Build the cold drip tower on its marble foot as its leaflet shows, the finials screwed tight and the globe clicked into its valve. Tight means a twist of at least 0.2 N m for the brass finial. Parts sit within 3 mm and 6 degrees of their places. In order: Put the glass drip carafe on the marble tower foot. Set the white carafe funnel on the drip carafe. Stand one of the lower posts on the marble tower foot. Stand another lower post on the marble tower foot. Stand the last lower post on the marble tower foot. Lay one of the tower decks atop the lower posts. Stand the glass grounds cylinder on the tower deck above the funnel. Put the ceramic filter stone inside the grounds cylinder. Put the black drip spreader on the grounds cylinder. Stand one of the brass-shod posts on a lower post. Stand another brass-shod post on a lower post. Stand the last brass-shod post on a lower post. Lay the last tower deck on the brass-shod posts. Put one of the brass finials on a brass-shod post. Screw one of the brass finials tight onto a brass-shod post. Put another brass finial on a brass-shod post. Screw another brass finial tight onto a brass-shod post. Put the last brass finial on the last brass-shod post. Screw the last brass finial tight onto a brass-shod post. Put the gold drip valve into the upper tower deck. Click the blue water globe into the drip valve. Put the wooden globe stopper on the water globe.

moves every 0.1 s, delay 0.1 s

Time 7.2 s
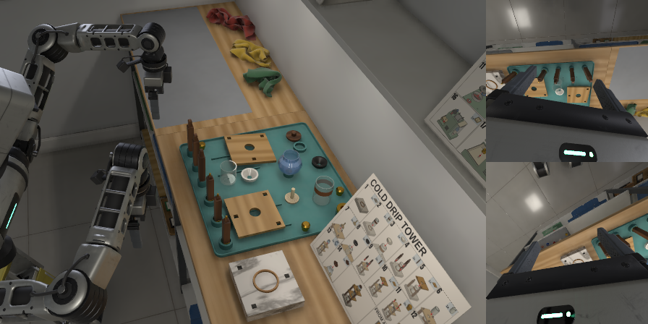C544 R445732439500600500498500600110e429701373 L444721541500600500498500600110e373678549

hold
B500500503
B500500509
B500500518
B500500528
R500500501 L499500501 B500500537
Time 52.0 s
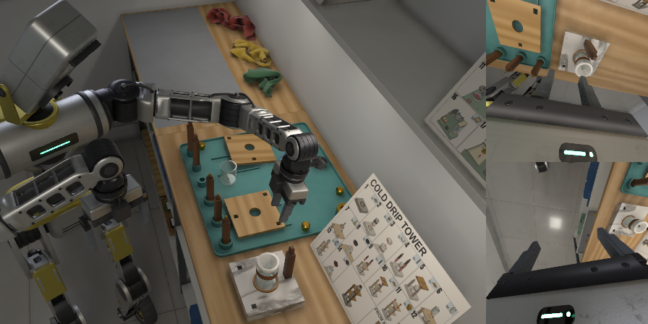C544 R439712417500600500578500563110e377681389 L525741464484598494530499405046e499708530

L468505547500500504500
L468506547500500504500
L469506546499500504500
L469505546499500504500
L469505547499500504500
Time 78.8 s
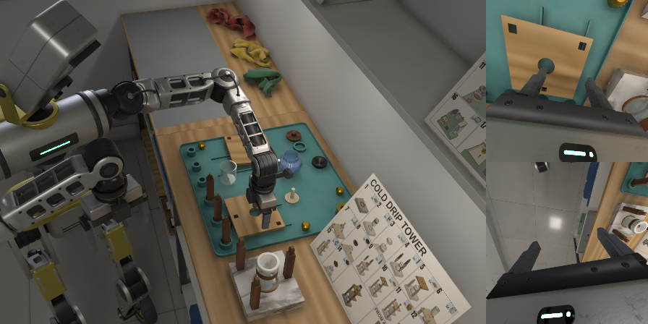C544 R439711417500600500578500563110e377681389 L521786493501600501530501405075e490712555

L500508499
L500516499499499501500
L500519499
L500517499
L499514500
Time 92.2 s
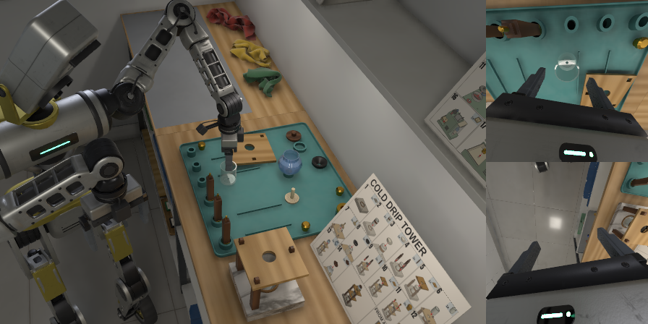C544 R439711417500600500578500563110e377681389 L496772539500600500496500600080e457672581

hold
L500501499
hold
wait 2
L501509501
L502519501501500500500
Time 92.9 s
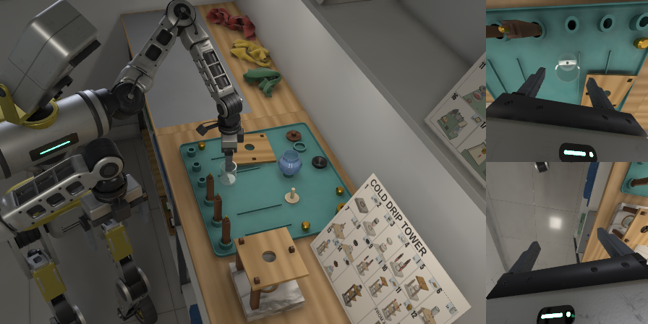C544 R439711417500600500578500563110e377681389 L496775539500600500496500600080e458673581

L501523500
L500522500e512513498
L500518500
L500512500
L500506501
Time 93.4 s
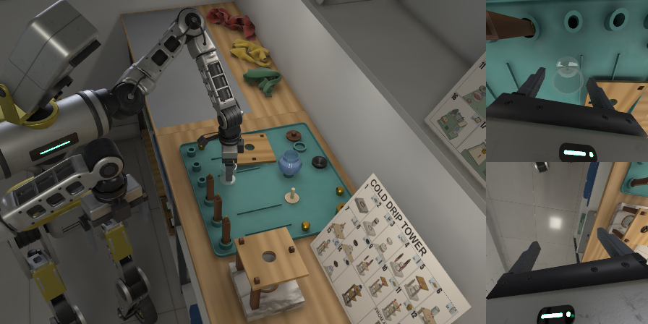C544 R439711417500600500578500563110e377681389 L496785539500600501496499600080e465678579

L500502500
hold
hold
L500500500500500500468
hold
hold
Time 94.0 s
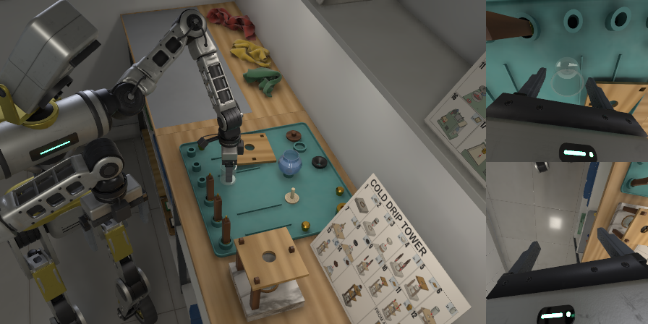C544 R439711417500600500578500563110e377681389 L496785539500600501496499600054e465679579

hold
L500498500
L500490500500500500493
L500480500
L500472500
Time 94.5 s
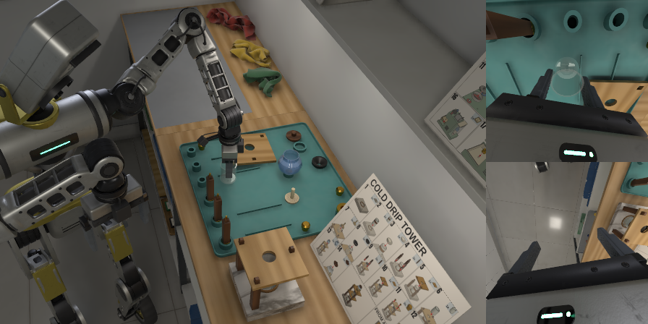C544 R439711417500600500578500563110e377681389 L496779539500600501496499600054e462676580

L500470500
L500480500
hold
hold
hold
